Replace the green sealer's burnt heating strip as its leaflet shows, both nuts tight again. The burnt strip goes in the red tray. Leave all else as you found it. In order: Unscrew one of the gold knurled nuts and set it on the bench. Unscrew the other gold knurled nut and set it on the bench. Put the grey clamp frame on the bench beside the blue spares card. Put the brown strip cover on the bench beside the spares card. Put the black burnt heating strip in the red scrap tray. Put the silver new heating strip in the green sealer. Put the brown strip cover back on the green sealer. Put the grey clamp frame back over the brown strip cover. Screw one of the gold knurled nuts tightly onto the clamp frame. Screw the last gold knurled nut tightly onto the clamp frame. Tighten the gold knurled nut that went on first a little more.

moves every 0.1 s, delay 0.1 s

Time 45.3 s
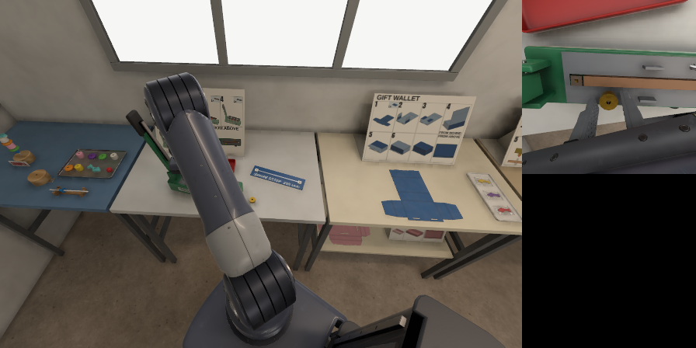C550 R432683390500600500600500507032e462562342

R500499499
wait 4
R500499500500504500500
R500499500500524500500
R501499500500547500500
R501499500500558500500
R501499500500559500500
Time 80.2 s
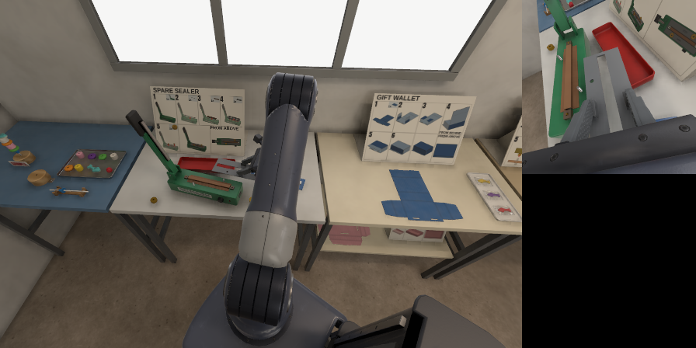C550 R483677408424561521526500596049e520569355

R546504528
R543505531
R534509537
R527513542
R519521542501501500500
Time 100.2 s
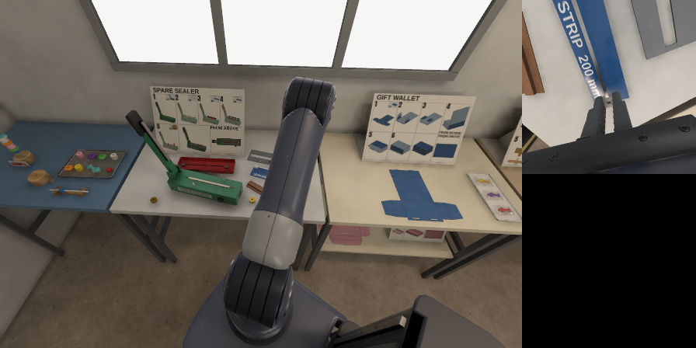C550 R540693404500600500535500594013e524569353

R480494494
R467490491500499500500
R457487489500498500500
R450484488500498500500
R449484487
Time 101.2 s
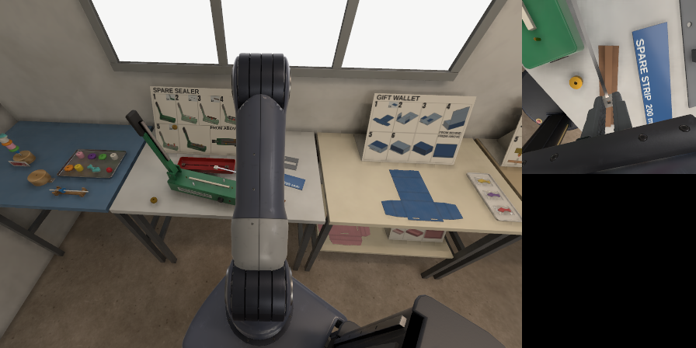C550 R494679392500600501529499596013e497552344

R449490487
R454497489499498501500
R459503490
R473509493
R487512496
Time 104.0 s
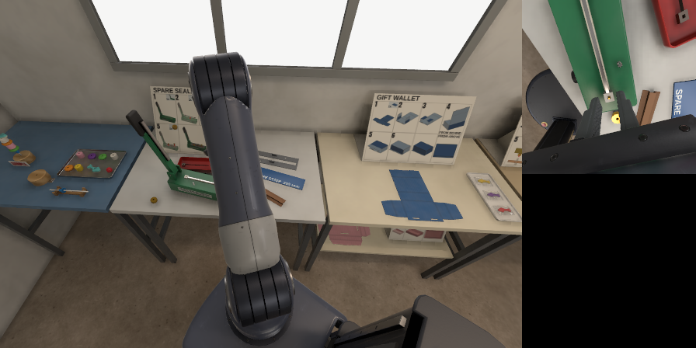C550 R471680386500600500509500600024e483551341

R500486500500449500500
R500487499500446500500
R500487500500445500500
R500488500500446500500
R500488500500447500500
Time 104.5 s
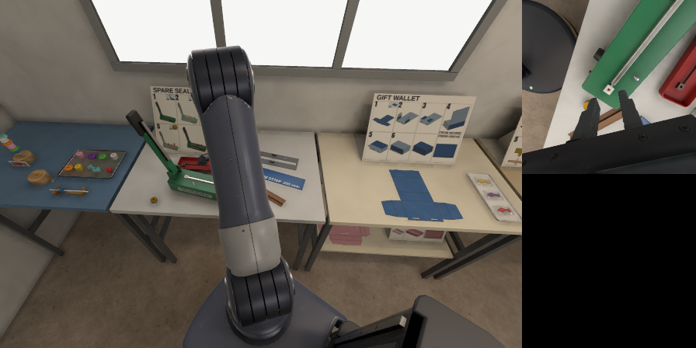C550 R471673386500600500424500565030e484547337

R501488499500450500500
R501489499500456499500
R500492499500467500500
R500495500500479500500
R501498500500490500500
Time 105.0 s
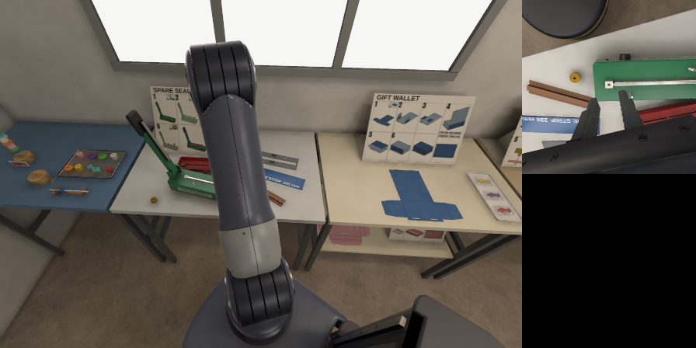C550 R471668386500600500400500496030e485545334

hold
hold
R509504499500495500508
R520510499500488500500
R534517500500480500500
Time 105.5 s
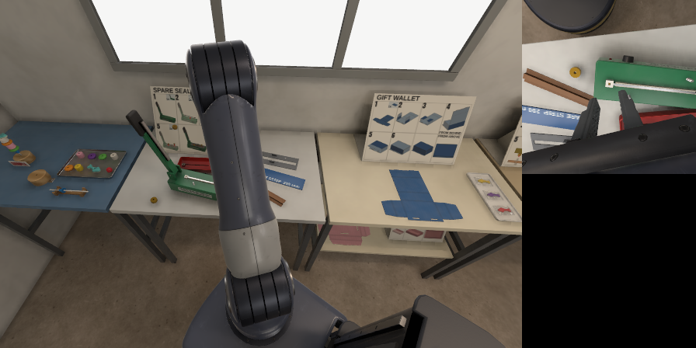C550 R473669386500600500402500481036e487545335

R543521500500474500500
R549524500500470499500
R551524500500469499500
R548523499500471500500
R541520499500475500500
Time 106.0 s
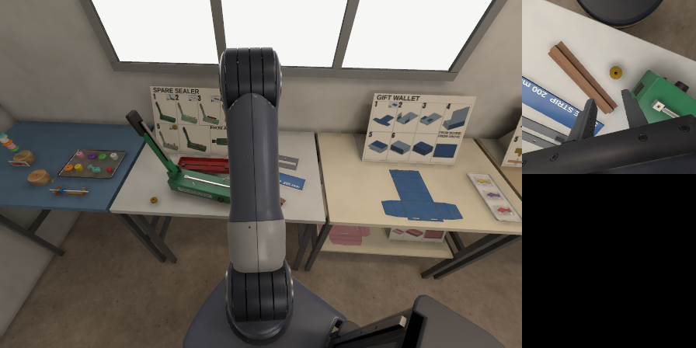C550 R495680387500600500420500440038e497550342

R531515500501481499500
R519509500501488499500
R509504500500494499500
hold
R500499499500500500500
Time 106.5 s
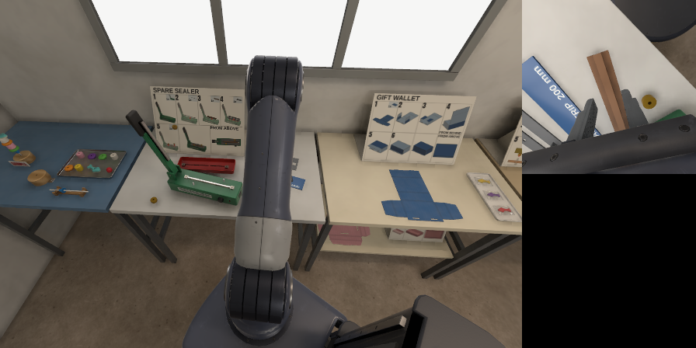C550 R509688387500600500442500418038e506555347

R500499499
hold
R499501500500500500489
R493506504
R488513508
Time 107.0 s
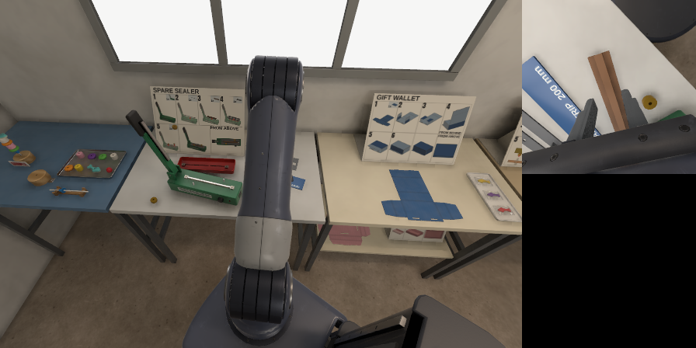C550 R509688387500600500442500418029e505556348

R487521509
R488525508
R493521505
R498513501
R500506499
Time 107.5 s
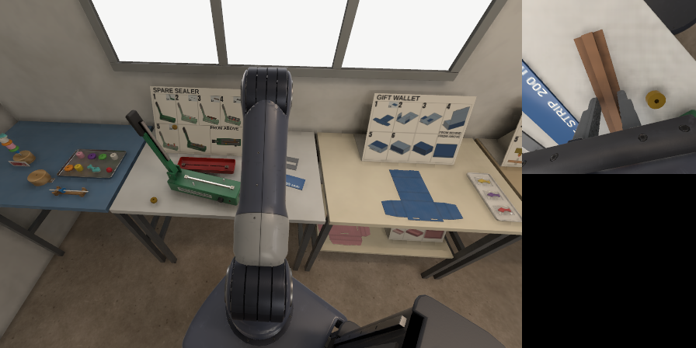C550 R504699391500600499442499418027e503565355

hold
hold
R500499500500500500479
hold
hold
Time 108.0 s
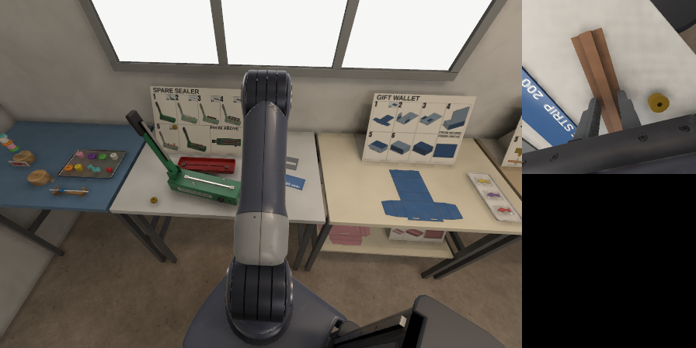C550 R504700391500600500442500419025e503565355

hold
hold
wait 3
R500493499
R500487499
R500484499
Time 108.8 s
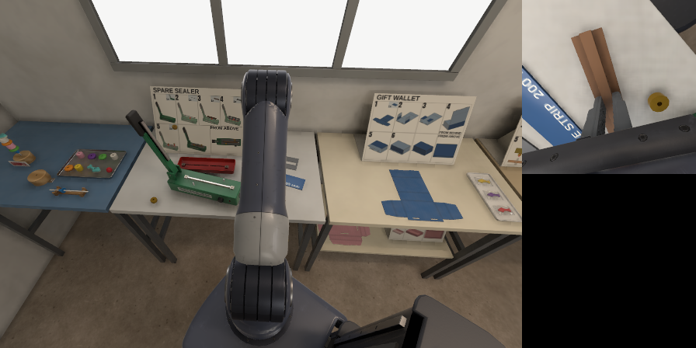C550 R504698391500600500442500418013e503563353

R500487499
R500492499
hold
hold
hold
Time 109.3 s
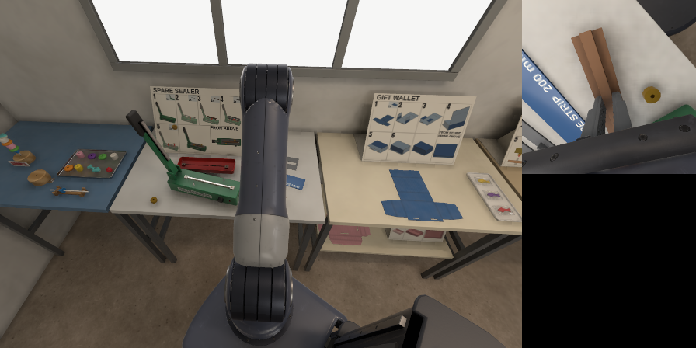C550 R504693391500600499442500419013e503560351

R500489500
R497478500
R486468500500497500500
R472464501500495500500
R458470501500493500500
R450483501500491500500
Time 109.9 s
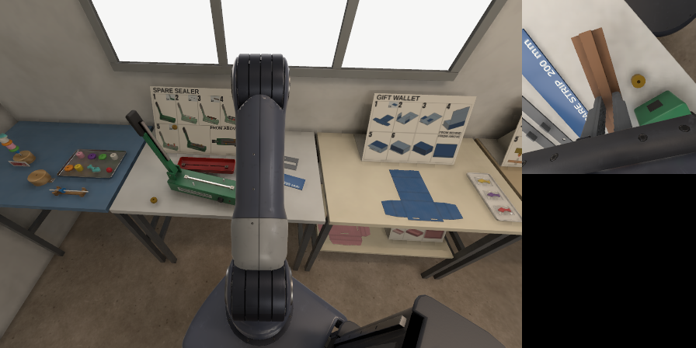C550 R497681391500600500445500416013e498552344

R446493502500490500500
R444498502500490501500
R443501502500491501500
R444502502500491501500
R449504502500491500500
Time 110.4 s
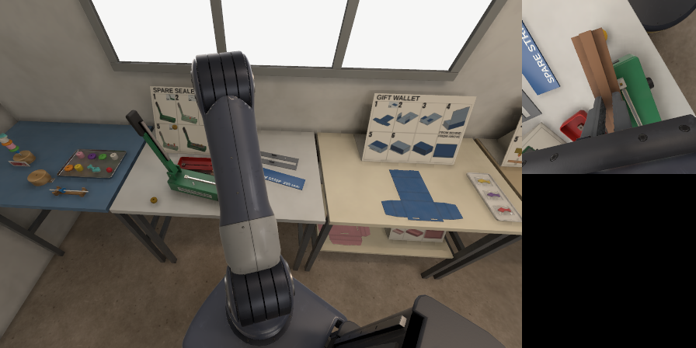C550 R465677392501600500462500407013e479553342

R454505501500492500500
R468505500500494501500
R480505500501496501500
R491504500
R497501500
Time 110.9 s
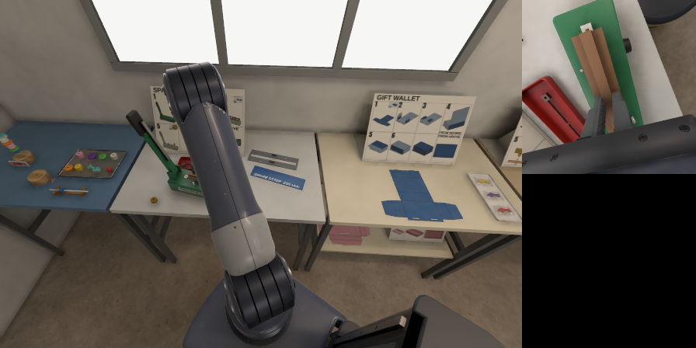C550 R447680393500600500473500404013e470558343

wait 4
R501499500
hold
hold
hold
R501503499
R501507499
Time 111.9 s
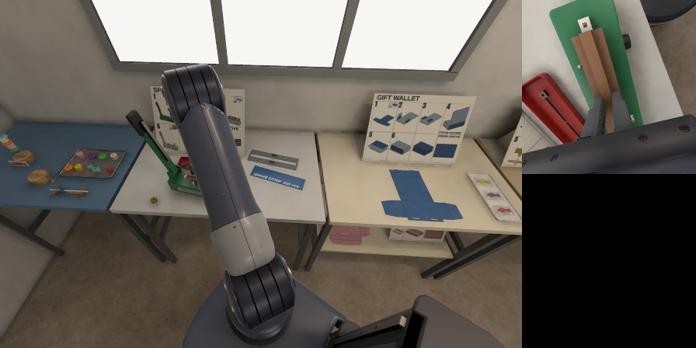C550 R447680393500600500473500404013e470558343

R501509499
R501508500
R501507500
R500506499
R500503499
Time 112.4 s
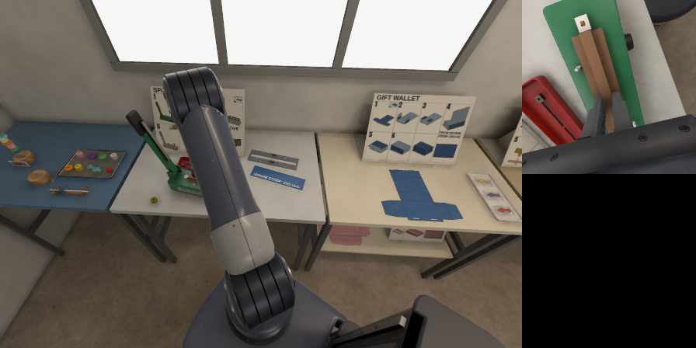C550 R447685393500600500473500404013e469561345

hold
hold
R501500499500500500514
R501500499500500500512
hold
R500500500
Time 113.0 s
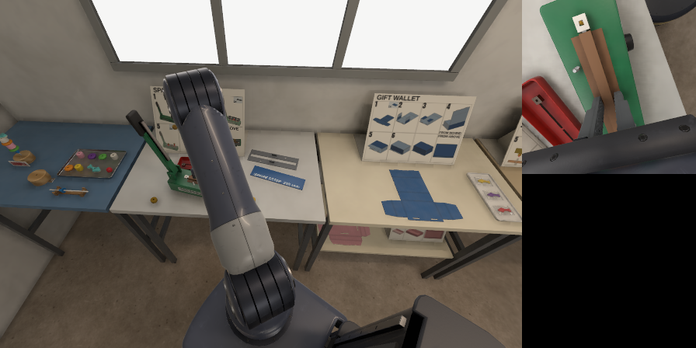C550 R447685393500600500473500404025e469561345

hold
hold
hold
R501491500
R504483502
R516483510
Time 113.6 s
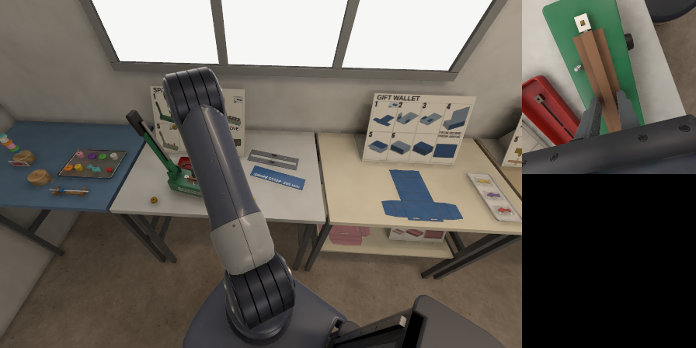C550 R447682393500600500473500404025e471559344

R528488518
R538495525
R543500529
R545504530
R545506530
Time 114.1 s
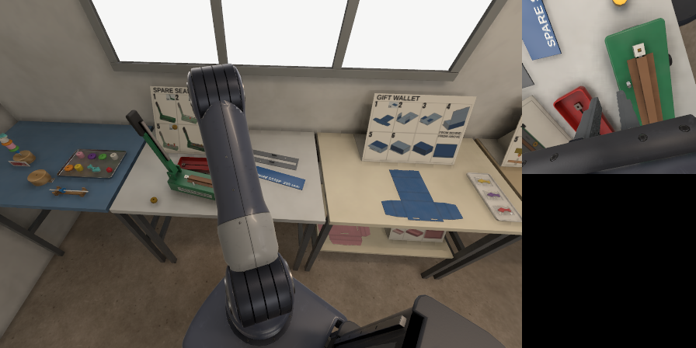C550 R467680407500600500473500404025e482561350

R545507530
R544507530500500500540
R544507530500500500540
R545507530501500500540
R545507530501500499536
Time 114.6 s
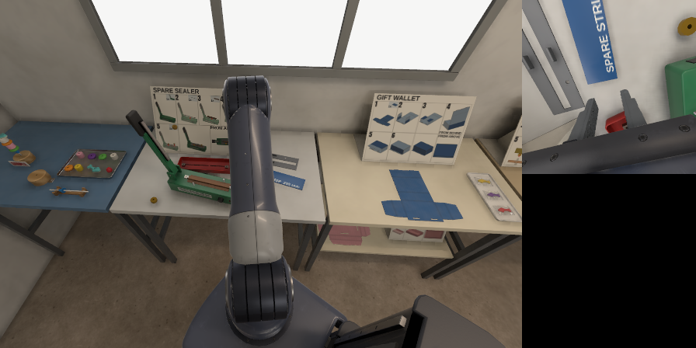C550 R491684424499600500473499404045e496572359

R543507529
R541507528
R536506524
R527504517
R517502511
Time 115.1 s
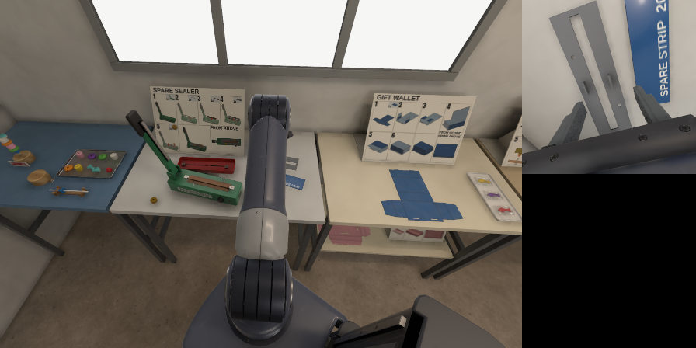C550 R511688438500600500473500404072e506586365

R508500505
hold
hold
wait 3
R499499499
hold
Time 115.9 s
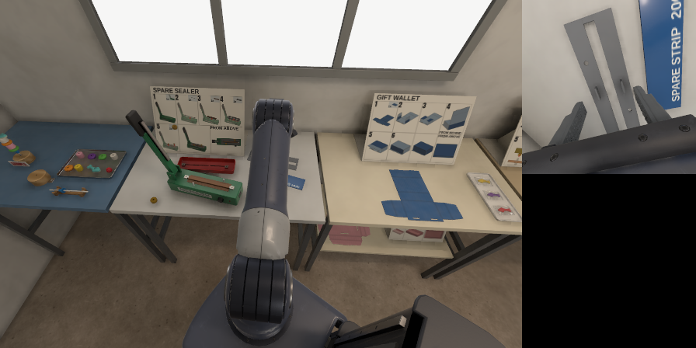C550 R513688440500600500473500404072e507588366

R499499498
hold
hold
R499507500500501500492
R499515500
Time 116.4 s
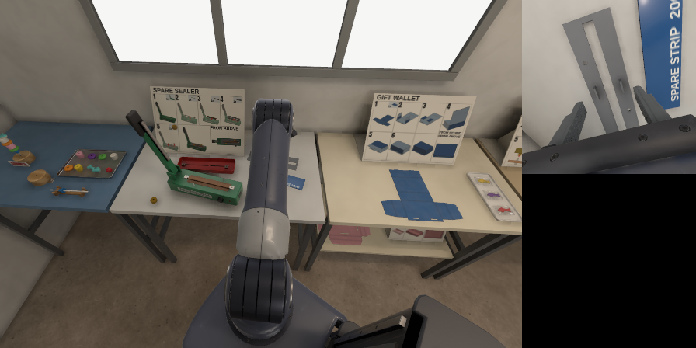C550 R513689439500600500473500404068e507589366

R499520499
R499520499
R499516499
R500510499
R500504499
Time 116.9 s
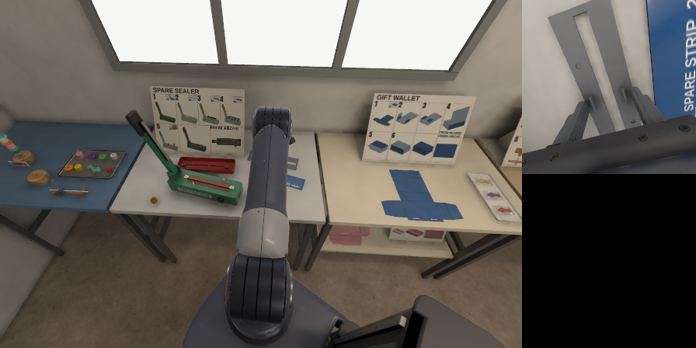C550 R512698439500600500473500404064e507595368

hold
hold
R500499499500500500474
hold
hold
hold
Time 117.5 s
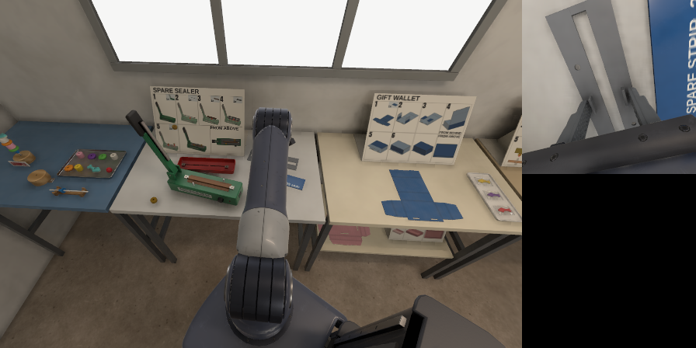C550 R513699439500600500472500404050e507595368

hold
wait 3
R500492499
R500486499
R500483499
R500486499
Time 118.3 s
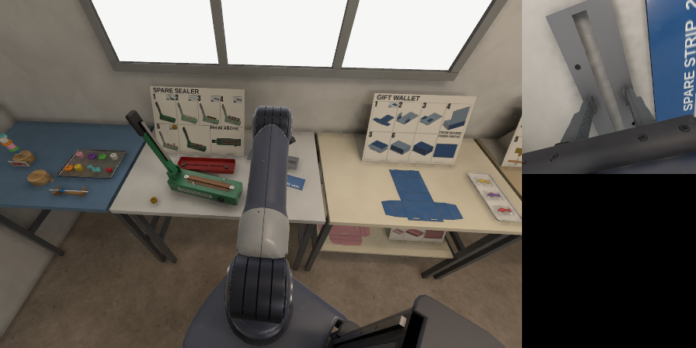C550 R513695439500600500472500404049e507592367

R500491500
R500496499
hold
hold
R500490499
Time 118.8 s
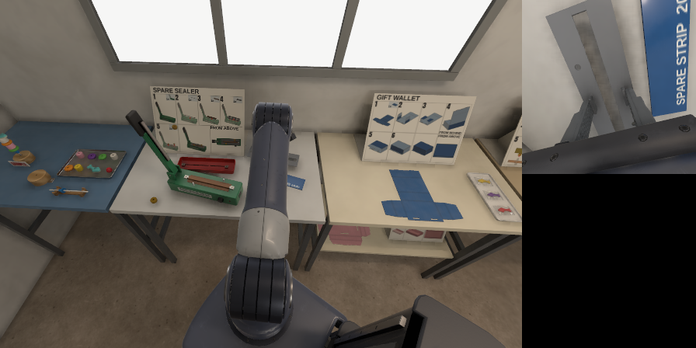C550 R513692439500600500472500404049e507591367

R499479499
R498464498
R494456495
R482458487
R469470478
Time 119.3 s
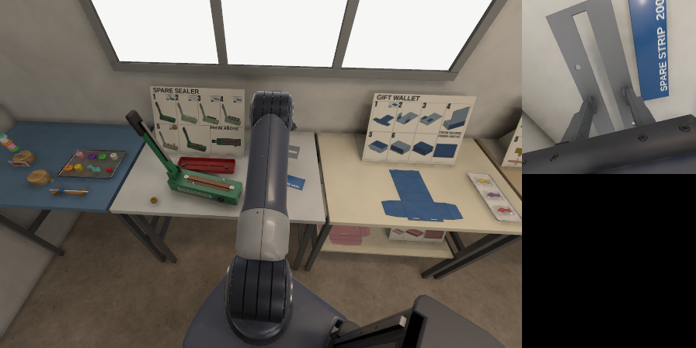C550 R511677438500600500472500404049e506582364

R461482473
R458492470
R456499468
R455502468
R456504469
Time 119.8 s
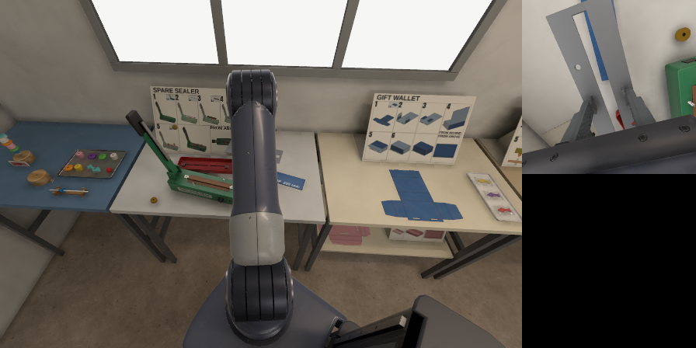C550 R486671421501600500472500404049e493563353

R456504469
R456505468500499501500
R457505469
R456505469
R456506469
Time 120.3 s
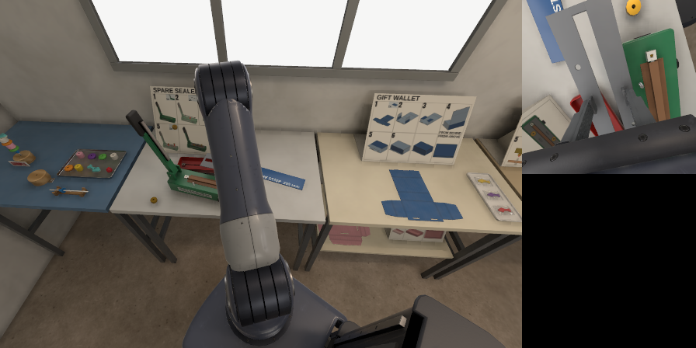C550 R463675404500600500473500404049e480557346

R460506472
R466506475
R477507482
R486506489
R494503495
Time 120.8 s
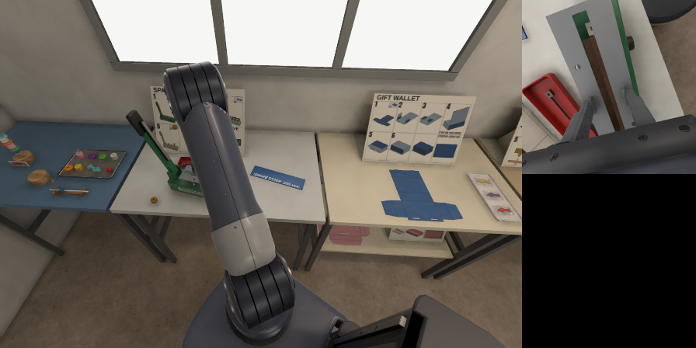C550 R447679393500600500473500404049e471557343

R498500498
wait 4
R502499500
hold
hold
hold
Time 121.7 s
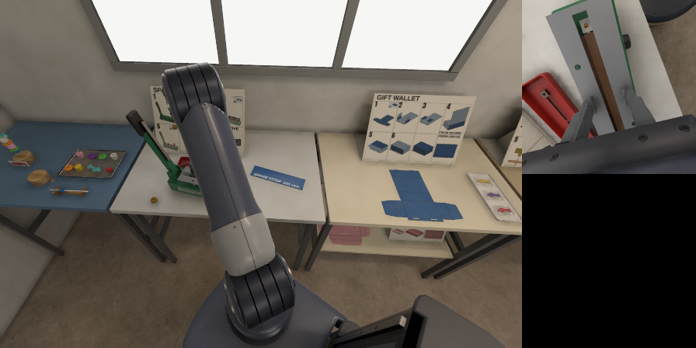C550 R447679393500600500473500404049e471557343

R500503499
R500507499
R500508499
R500507500
R501507500
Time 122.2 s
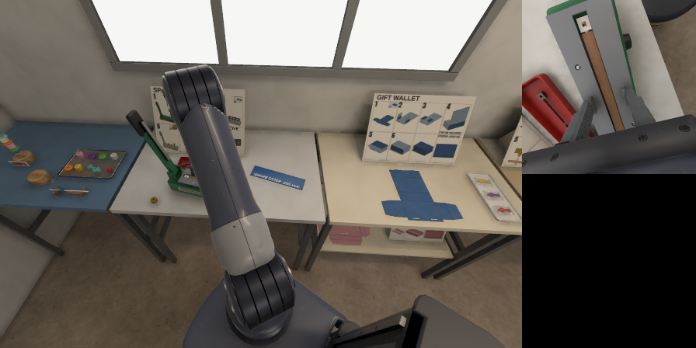C550 R447682393500600500473500404049e470559344

R501506499
hold
R500500499
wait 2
R500501500500500500515
R500501500500500500513
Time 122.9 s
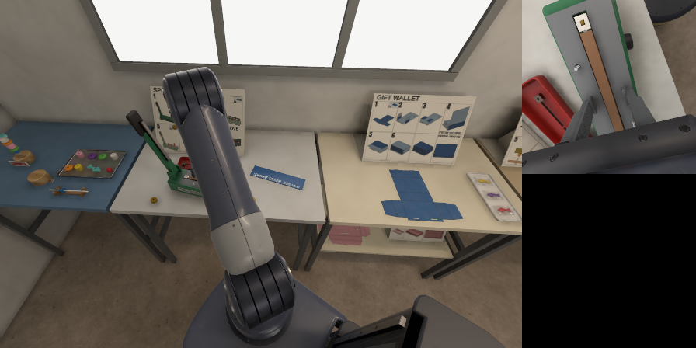C550 R447684393500600500473500404049e470560345

hold
R501499499
hold
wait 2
R500491499
R503482499
